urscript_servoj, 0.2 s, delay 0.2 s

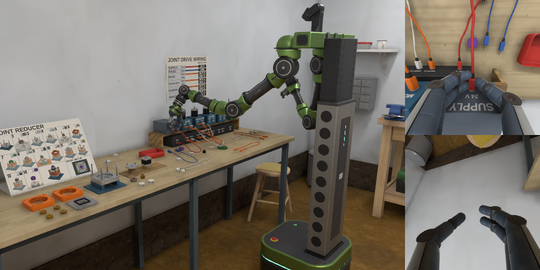R joints 23 3 138 -46 -80 -98, 494 -494 1091, 69 -41 -60, 33 91 -23, 24, tips 0 -21 145, 12 20 147, -12 20 146. L joints 17 44 66 -35 -88 -115, 706 467 949, 9 -1 -100, 8 100 0, 6, tips 0 12 145, 12 -10 146, -12 -12 147. Torso joints 599. Base. Camera -927 1965 1443, 66 -71 -24, -73 -68 0
servoj([0.4005, 0.0501, 2.4030, -0.7959, -1.3979, -1.7021]) # right
rq_move(206) # right
set_thumb([0.000, -0.021, 0.145]) # right
set_index([0.012, 0.020, 0.147]) # right
set_middle([-0.012, 0.020, 0.146]) # right
servoj([0.2895, 0.7596, 1.1508, -0.6072, -1.5373, -2.0058]) # left
rq_move(243) # left
set_thumb([0.000, 0.012, 0.145]) # left
set_index([0.012, -0.010, 0.146]) # left
set_middle([-0.012, -0.012, 0.147]) # left
set_torso([0.599])
set_base([0.000, 0.000, 0.0000])

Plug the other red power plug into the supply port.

servoj([0.3999, 0.0505, 2.4019, -0.7964, -1.3978, -1.7017]) # right
rq_move(205) # right
set_index([0.012, 0.021, 0.147]) # right
set_middle([-0.012, 0.020, 0.147]) # right
servoj([0.2904, 0.7577, 1.1535, -0.6076, -1.5383, -2.0080]) # left
rq_move(203) # left
set_thumb([0.000, 0.023, 0.145]) # left
set_index([0.012, -0.021, 0.146]) # left
set_middle([-0.012, -0.021, 0.146]) # left
set_base([0.000, 0.000, 0.0006])
